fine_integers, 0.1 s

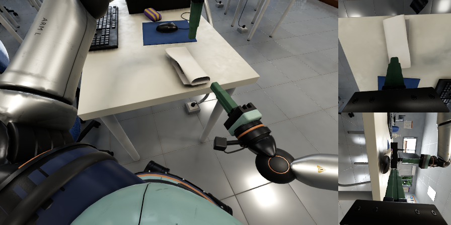R 410 56 800, 65 76 0, 6 -6 100, 0. L 539 195 858, 0 2 -100, -74 67 2, 0. Camera 102 35 1084, 49 27 -83, 49 -87 0
41014,5597,79958,7448,18078,18698,0,53948,19477,85831,-12776,28650,341,0

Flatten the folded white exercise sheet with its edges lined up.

41428,9884,80483,7423,18112,18725,0,53938,19453,85834,-12776,28652,339,22
